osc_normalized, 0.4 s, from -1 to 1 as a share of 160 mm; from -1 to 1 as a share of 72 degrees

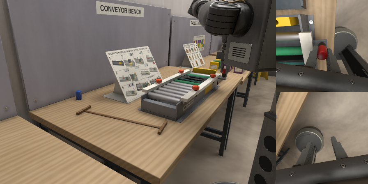R 411 -342 1046, 0 0 -100, 0 -100 0, 46. L 432 -70 948, 0 0 -100, -90 -45 0, 22. Base. Camera -605 732 1214, 92 -21 -33, -22 -98 1

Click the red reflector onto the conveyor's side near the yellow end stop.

[0.000, 0.000, 0.000, 0.000, 0.000, 0.000, 0.16, -0.002, 0.000, -0.077, 0.000, 0.000, 0.000, 1.00, 0.000, 0.000, 0.000]
